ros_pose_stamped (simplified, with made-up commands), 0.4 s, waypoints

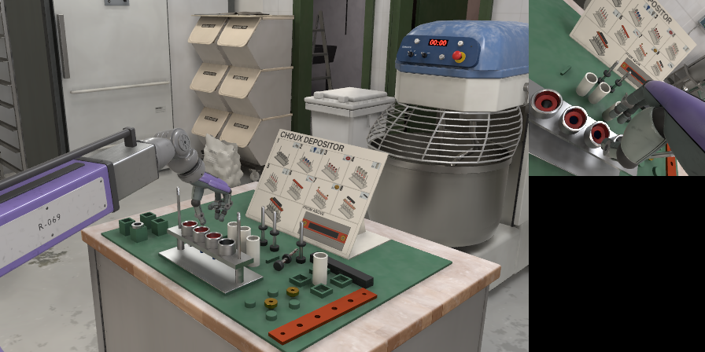R 713 220 1057, -2 0 -100, 100 -7 -2, 32, tips 15 24 122, 24 71 124, 6 71 123, -9 31 78, -18 32 71. Base. Camera -36 -784 1550, 65 70 -30, 74 -68 0
pose: {position: {x: 0.7129, y: 0.2197, z: 1.0567}, orientation: {x: -0.730, y: -0.683, z: 0.006, w: 0.007}}
gripper: {position: 0.0321}
thumb: {thumb_x: 0.0148, thumb_y: 0.0242, thumb_z: 0.1217}
index: {index_x: 0.0236, index_y: 0.0712, index_z: 0.1235}
middle: {middle_x: 0.0064, middle_y: 0.0714, middle_z: 0.1228}
ring: {ring_x: -0.0086, ring_y: 0.0314, ring_z: 0.0784}
little: {little_x: -0.0184, little_y: 0.0318, little_z: 0.0707}
base: {forward: 0.0000, left: 0.0000, turn_left: 0.000}

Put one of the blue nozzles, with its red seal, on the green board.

pose: {position: {x: 0.6989, y: 0.2197, z: 1.0455}, orientation: {x: -0.722, y: -0.676, z: -0.100, w: -0.108}}
gripper: {position: 0.0663}
thumb: {thumb_x: 0.0147, thumb_y: 0.0057, thumb_z: 0.1217}
index: {index_x: 0.0236, index_y: 0.0895, index_z: 0.1228}
middle: {middle_x: 0.0064, middle_y: 0.0897, middle_z: 0.1229}
ring: {ring_x: -0.0086, ring_y: 0.0311, ring_z: 0.0781}
little: {little_x: -0.0176, little_y: 0.0322, little_z: 0.0703}
base: {forward: -0.0001, left: 0.0001, turn_left: 0.000}
